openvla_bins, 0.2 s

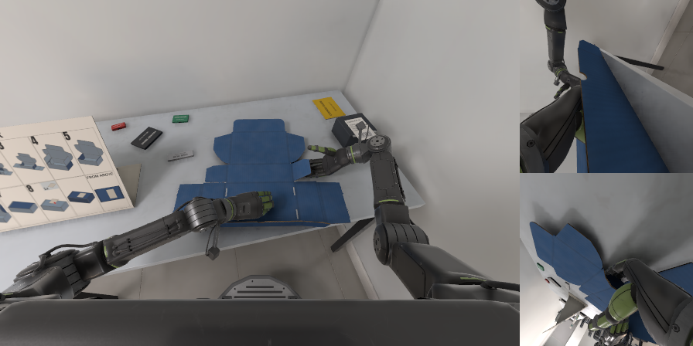R 160 -55 697, -100 -7 -6, -9 45 89, 96, tips 15 -12 123, 21 98 126, 4 106 125, -12 106 122, -28 104 102. L -26 109 660, 3 -1 100, -100 3 3, 96, tips 13 14 122, 21 -105 124, 5 -106 125, -13 -107 122, -28 -104 102. Base. Head 0 55. Camera 1417, 0 -57 -82

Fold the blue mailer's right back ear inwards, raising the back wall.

128 128 128 128 128 128 255 128 128 128 128 128 128 128 128 128 128 128 128 128 128 128 128 128 128 128 128 128 255 129 127 129 129 128 128 128 128 128 128 128 128 128 128 128 128 128 128 128 128
